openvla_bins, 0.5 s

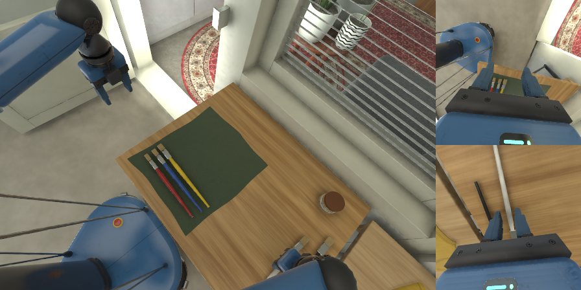R 169 325 571, -10 43 90, -64 -72 28, 28. L -284 -148 619, -10 43 90, 70 -61 37, 60. Base. Camera 679, 9 -43 -90

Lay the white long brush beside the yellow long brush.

127 137 145 128 128 128 85 128 128 128 128 128 128 163 128 128 128
